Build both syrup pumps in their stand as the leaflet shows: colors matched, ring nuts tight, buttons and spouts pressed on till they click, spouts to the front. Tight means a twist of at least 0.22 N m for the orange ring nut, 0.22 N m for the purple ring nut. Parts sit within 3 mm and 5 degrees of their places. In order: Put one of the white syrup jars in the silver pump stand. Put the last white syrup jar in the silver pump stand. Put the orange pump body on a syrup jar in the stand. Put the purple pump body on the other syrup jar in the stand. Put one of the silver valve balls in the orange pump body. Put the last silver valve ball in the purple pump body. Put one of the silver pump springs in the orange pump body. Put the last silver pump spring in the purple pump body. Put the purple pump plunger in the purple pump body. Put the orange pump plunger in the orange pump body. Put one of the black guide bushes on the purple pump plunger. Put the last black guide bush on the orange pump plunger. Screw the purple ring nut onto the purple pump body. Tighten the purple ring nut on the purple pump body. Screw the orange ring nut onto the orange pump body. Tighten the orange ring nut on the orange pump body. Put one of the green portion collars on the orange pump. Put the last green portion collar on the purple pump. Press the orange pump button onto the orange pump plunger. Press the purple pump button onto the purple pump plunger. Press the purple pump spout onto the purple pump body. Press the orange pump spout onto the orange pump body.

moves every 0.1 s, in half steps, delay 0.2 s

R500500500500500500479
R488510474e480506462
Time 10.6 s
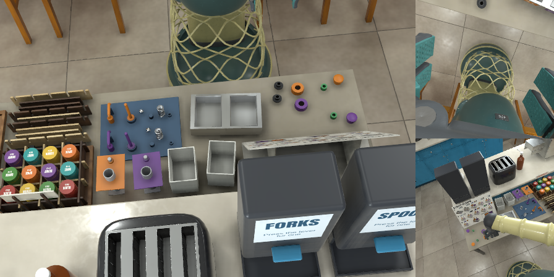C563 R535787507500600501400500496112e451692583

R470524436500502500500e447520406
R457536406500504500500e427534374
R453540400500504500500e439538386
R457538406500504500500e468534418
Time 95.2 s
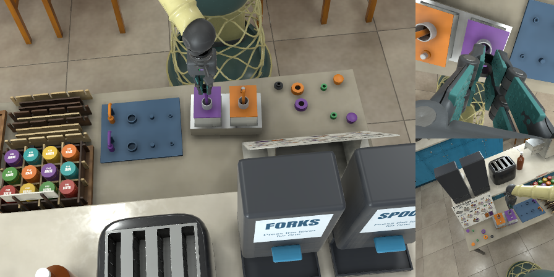C563 R482814454500600500400500501012e419707544

R500518504
R500520500
R500538500
R500558500e504516476
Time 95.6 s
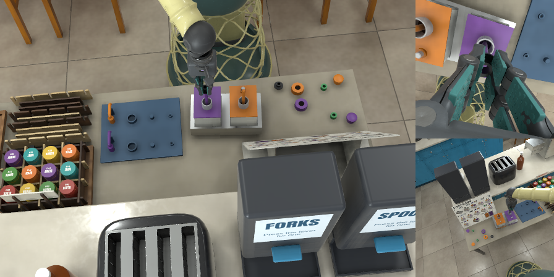C563 R482819455500600500400500501012e420708544

R500560500e504516476
R500546500e506512482
R502528502
R502518502
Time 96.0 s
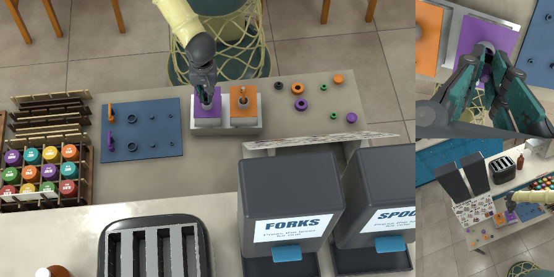C563 R482831455500600500400500501012e421711539

R500516500
R500514500
R500508502
hold
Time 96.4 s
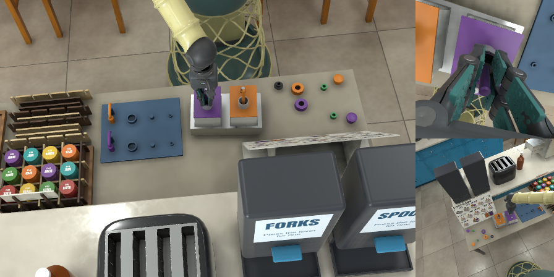C563 R482834455500600500400500501012e422712537

R500500500
hold
R500500500500500500518
hold
hold
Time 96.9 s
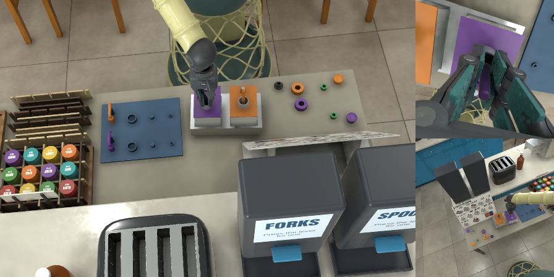C563 R482835455500600500400500501012e422712537

hold
hold
hold
R502450500
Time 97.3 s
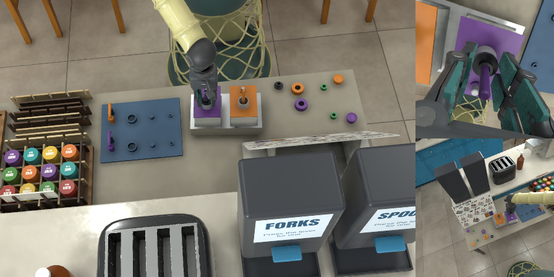C563 R482835455500600500400500501030e422712537

R504406502
R524406518e496474538
R550436530e516480528
R576478538e542486518
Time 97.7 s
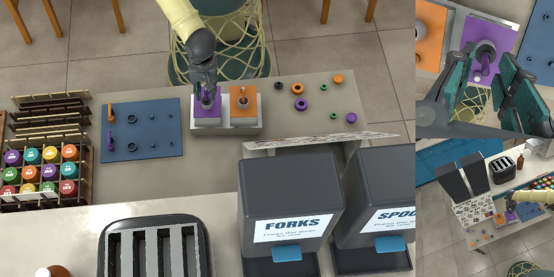C563 R484820457500600500400500501030e420708544

R592508549e558490512
R592530553e564496504
R588544549e564500498
R586552547
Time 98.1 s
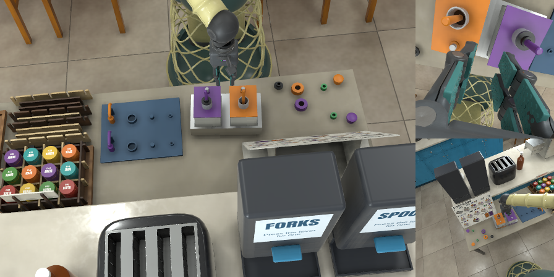C563 R502820467500600500400500501030e432705547

R586554547
R588552549
R584554549
R578564546
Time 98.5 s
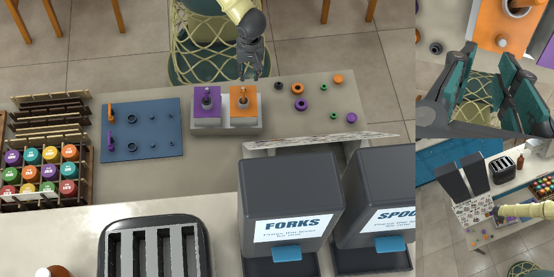C563 R522831477499600500400499501030e449707546

R572574540e566526482
R562582534
R552582530
R540568524
